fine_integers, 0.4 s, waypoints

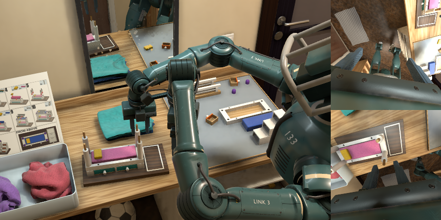R 589 -137 209, 1 1 -100, -92 -39 -1, 38. L 406 95 435, 0 0 -100, 0 -100 0, 110. Base. Camera 272 872 1205, 17 -74 -65, -98 -21 -1
58928,-13747,20862,-26057,17356,-109,3777,40584,9536,43479,31408,14,-3,11000,0,0,0

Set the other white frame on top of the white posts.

52702,-20087,21487,-26263,17084,3,3777,40580,9525,43465,31412,15,3,11000,15,11,-1
